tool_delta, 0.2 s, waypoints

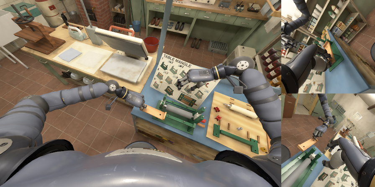R 229 435 296, -25 97 4, -96 -26 14, 40, tips 15 19 124, 24 75 125, 6 75 125, -10 40 66, -21 39 60. L 3 580 257, 35 93 12, -84 25 49, 4, tips 15 -37 124, 23 -56 125, 6 -55 125, -10 -43 56, -22 -41 50. Base. Camera 747, 0 85 52, 100 0 0

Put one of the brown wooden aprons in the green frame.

R500500500500500500499t500500500i500500500m500500500r500500500l500500500 L499468511501498499496t502484495i499507498m500509495r500501500l500500500 B500500500
